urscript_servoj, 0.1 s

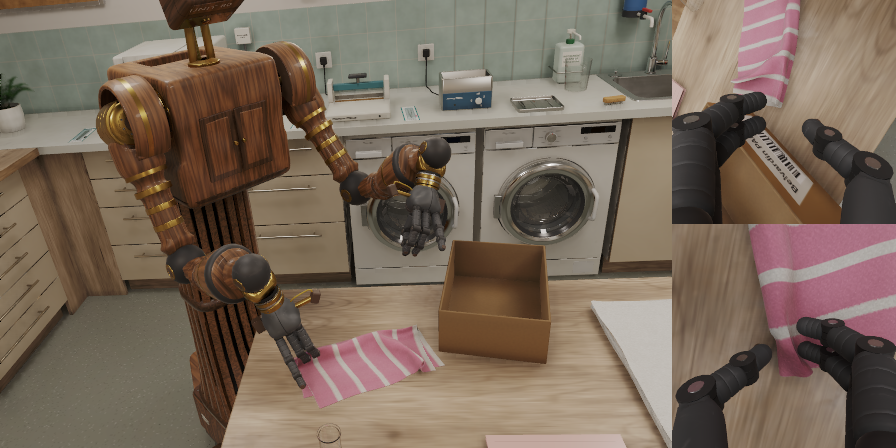R joints 15 -2 100 16 -104 32, 554 -153 30, 16 30 -94, 89 -45 1, 22, tips 0 -20 142, 23 20 145, 0 20 145, -23 99 132. L joints 26 10 100 49 -106 -7, 594 152 164, 20 -60 -77, -84 29 -45, 32, tips 0 26 145, 23 -24 147, 0 -24 147, -23 -103 129. Torso joints 821. Camera 1355 -664 827, -69 55 -47, 65 75 -9
servoj([0.2615, -0.0396, 1.7393, 0.2776, -1.8200, 0.5664]) # right
rq_move(211) # right
set_thumb([0.000, -0.020, 0.142]) # right
set_index([0.023, 0.020, 0.145]) # right
set_middle([0.000, 0.020, 0.145]) # right
set_ring([-0.023, 0.099, 0.132]) # right
servoj([0.4513, 0.1688, 1.7515, 0.8524, -1.8470, -0.1219]) # left
rq_move(191) # left
set_thumb([0.000, 0.026, 0.145]) # left
set_index([0.023, -0.024, 0.147]) # left
set_middle([0.000, -0.024, 0.147]) # left
set_ring([-0.023, -0.103, 0.129]) # left
set_torso([0.821])

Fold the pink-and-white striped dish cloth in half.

servoj([0.2561, -0.0422, 1.7329, 0.2645, -1.8054, 0.5575]) # right
rq_move(179) # right
set_thumb([0.000, -0.029, 0.145]) # right
set_index([0.023, 0.027, 0.147]) # right
set_middle([0.000, 0.027, 0.147]) # right
set_ring([-0.023, 0.103, 0.129]) # right
set_middle([0.000, -0.023, 0.147]) # left
set_ring([-0.023, -0.102, 0.129]) # left
